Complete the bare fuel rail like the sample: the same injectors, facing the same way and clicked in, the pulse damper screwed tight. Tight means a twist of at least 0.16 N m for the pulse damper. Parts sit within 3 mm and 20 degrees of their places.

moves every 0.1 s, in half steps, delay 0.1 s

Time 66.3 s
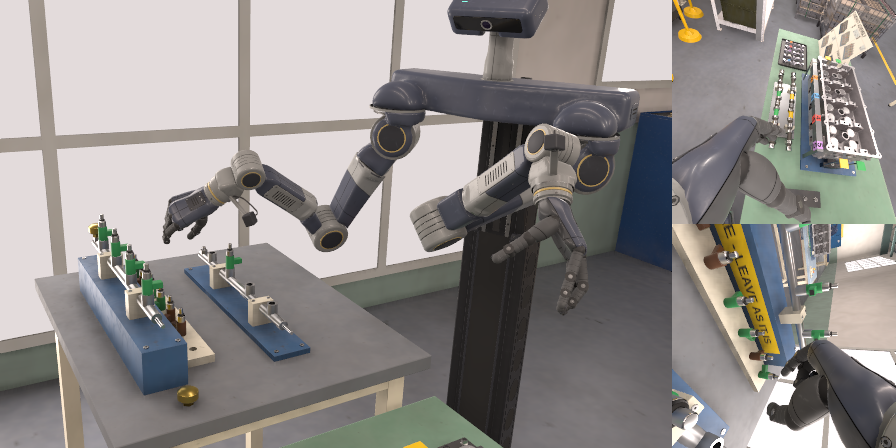C518 R409630613462578550422502438026t515519625i515575626m506544574r490541564l479539559e495631648 L574595484436568464428464559096t515512623i521394624m504394625r487393622l472396602e552601567

R408526529490490497500
R418522527492490498500r500499501
R433518521495492497500
R464512513496496498500
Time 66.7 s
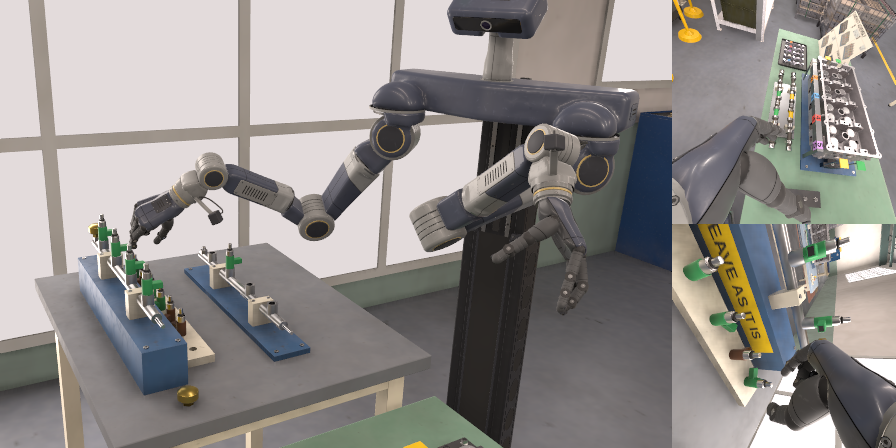C518 R389636619461581543427501432026t515519625i515575626m506544574r490541565l478539559e488625651 L574595484436568464428464559096t515512623i521394624m504394625r487393622l472396602e552601566

R491504504497498501500
hold
hold
hold
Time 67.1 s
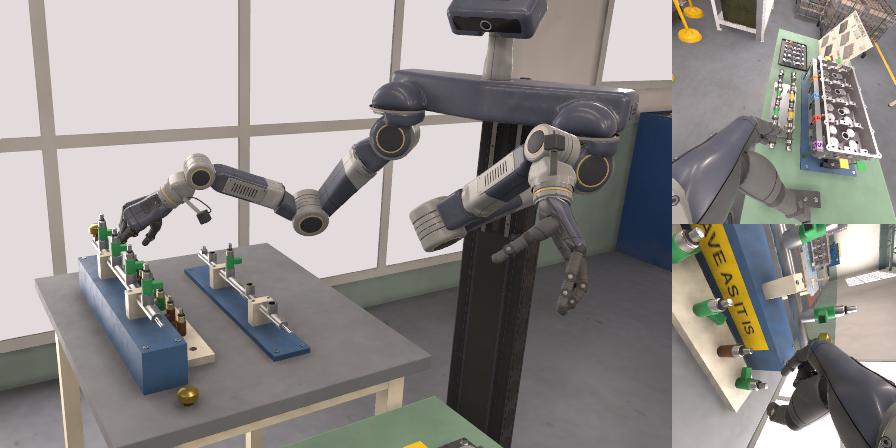C518 R384638621461583540428500430026t515519625i515575626m506544574r490540566l478539559e485623651 L574595484436568464428464559096t515512623i521394624m504394625r487393622l472396602e552601566

hold
R503516499502498501500t500509500i500491500
R503532499t500513500i500487500
R503536499t499512500i500487500
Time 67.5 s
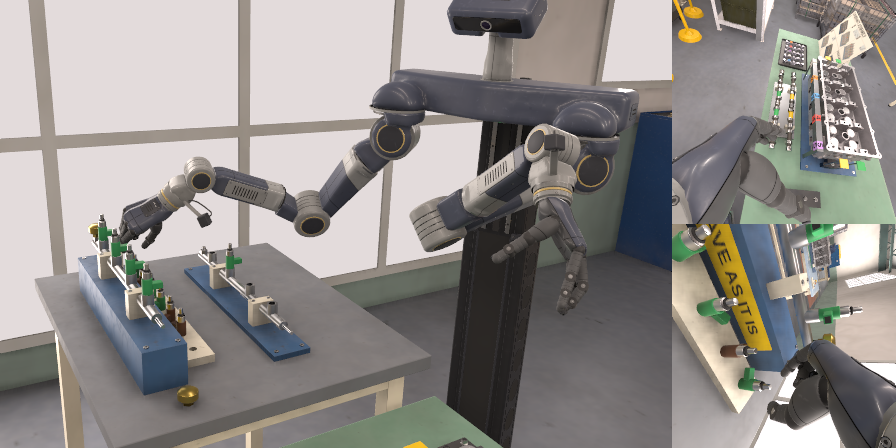C518 R384641620460582540429500430020t516523625i515571626m506544574r490540566l478539559e486624651 L574595484436568464428464559096t515512623i521394624m504394625r487393622l472396602e552601566

R503532499t500503499i500497499
R503528499t500505498i501493498m500500499r500500499l501500499
R503524499t500502500i500496500m500499500r500500501l501500500
R504514500i500497501m500499500
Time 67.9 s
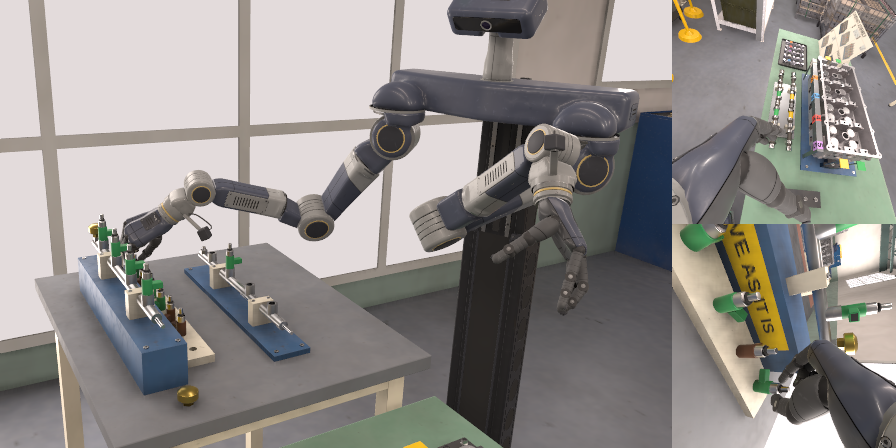C518 R383648620460582541429500430006t515532624i516561625m506544574r490540565l479539559e488626650 L574595484436568464428464559096t515512623i521394624m504394625r487393622l472396602e552601566

Rt500499500i499501500r500500501
Rt501503499i501497498m500501498r500500498l500500499
Rt501506498i501494497m500500497r500500497l500500497
R502494501500498500500m500500497r500500497l501500497
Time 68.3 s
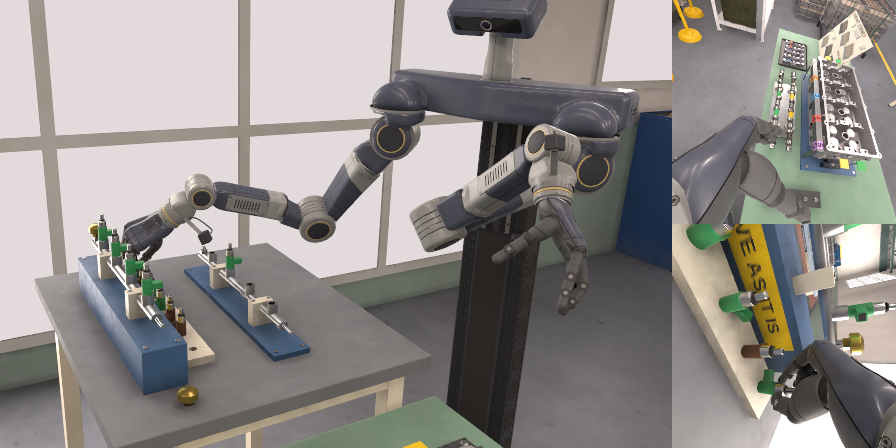C518 R384649620460582541429500430005t515532624i516560625m506544573r490540565l479539559e489627650 L574595484436568464428464559096t515512623i521394624m504394625r487393622l472396602e552601566

R504478502500486500500t501507498i501494498m500500497r500500497
R505458503500472500500m500500497r500500497l501501497
R507438504500456500500m500500497r500500497
R512428502500444500500m500500497r500500497e481466542
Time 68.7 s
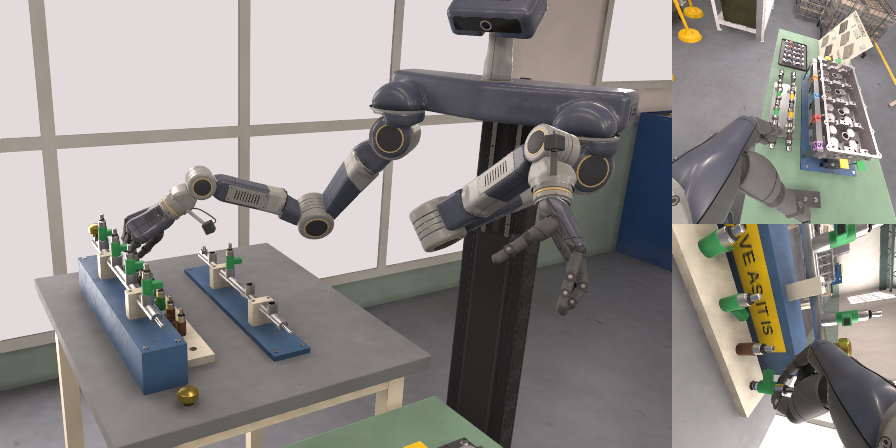C518 R384641620453582532445501417004t515533624i516559624m506544569r490540561l479540555e488624654 L574595484436568464428464559096t515512623i521394624m504394625r487393622l472396602e552601566

R528434494500440500500m500500497r500500497l500500498e484468539
R547450484500438500500
R566468473498438499500m500500497r500501498l500501498
R578478466498438499500
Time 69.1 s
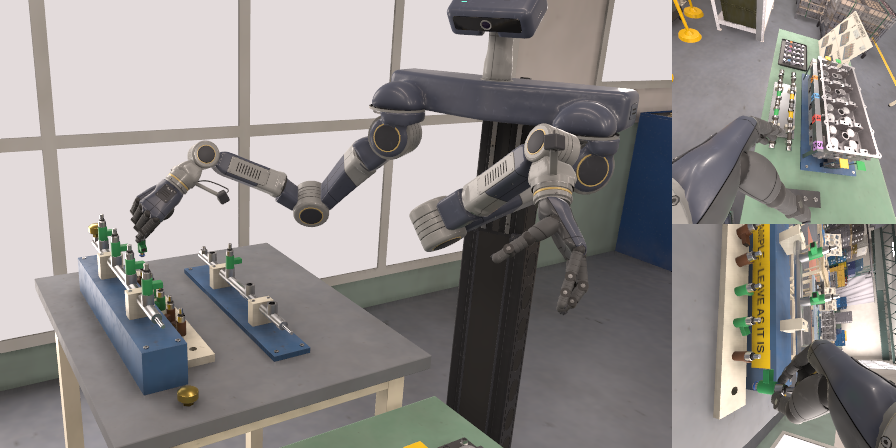C518 R393631616443582507488501401004t515533624i516559624m507544566r491540558l479540552e487620661 L574595484436568464428464559096t515512623i521394624m504394625r487393622l472396602e552601566

R587488462501438498500
R591492459501438498500m500501498r499501499l500501499
R592494458499436497500e504500505
R592494458499436497500e500498504
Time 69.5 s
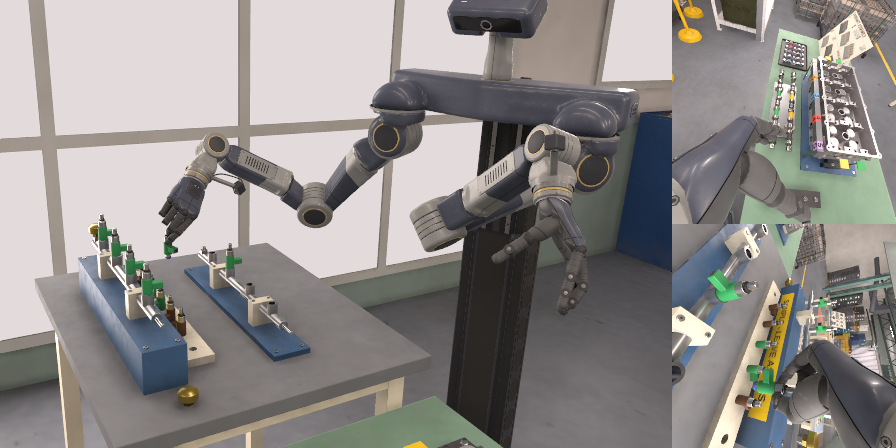C518 R409629607445582484530501405004t515533624i516559624m507544564r490541557l479541551e489621662 L574595484436568464428464559096t515512623i521394624m504394625r487393622l472396602e552601566

R591494459499438497500r500501499e495498497
R592494458501438498500e490496493
R592494458501438498500e488494489
R590494457501438498500e484492487
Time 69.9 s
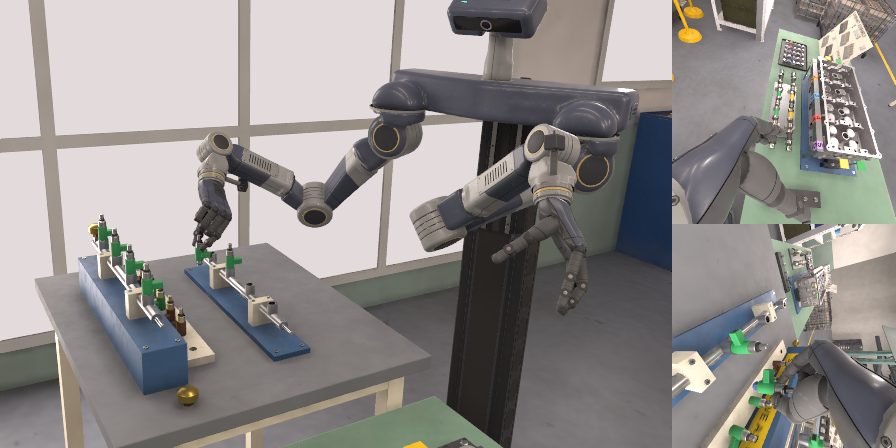C518 R432627595461582458574501433004t515533624i516559624m507545563r490542556l479542551e488621661 L574595484436568464428464559096t515512623i521394624m504394625r487393622l472396602e552600566

R585494458501438498500e475476501
R578494462501440498500e467460512
R568498468499448497500e469458513
R558504471499456497500e471462508
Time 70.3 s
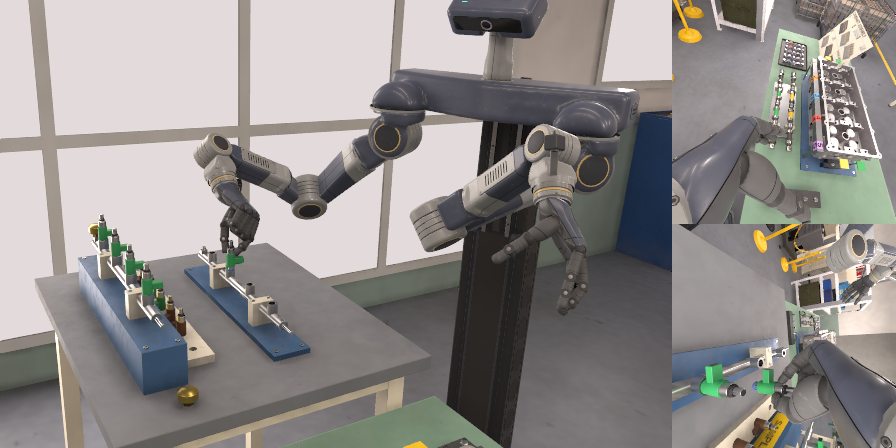C518 R448626587481582447595501467004t515533624i516559624m507545563r490542556l479542551e484616663 L574595484436568464428464559096t515512623i521394624m504394625r487393622l472396602e552601566

R546506477501464498500e472464501
R533508483501470498500e476470499
R518504491500482500500e486482497
Re495494497
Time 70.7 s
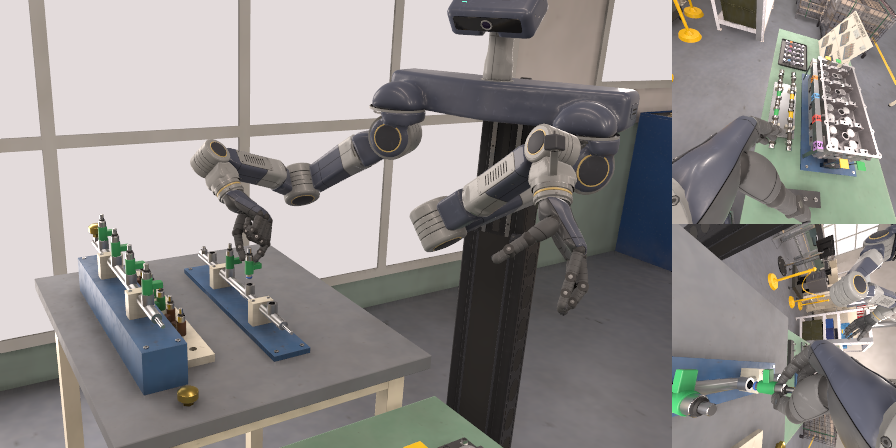C518 R457628582496583444600500493004t515533624i516559624m507545563r490542556l479542551e478609664 L574595484436568464428464559096t515512623i521394624m504394625r487393622l472396602e552601566

R504498502
hold
R504500502500502500500
R503504499499508497500
